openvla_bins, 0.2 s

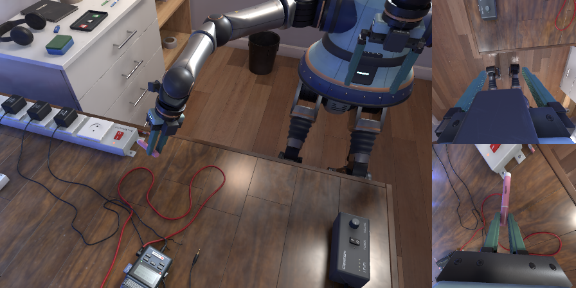R -166 15 825, -36 66 65, 81 -12 57, 16. L 328 -129 647, 0 66 75, -95 -23 21, 80. Camera 729, 0 -66 -75

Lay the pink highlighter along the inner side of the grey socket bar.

110 127 138 156 87 102 0 128 128 128 128 128 128 255
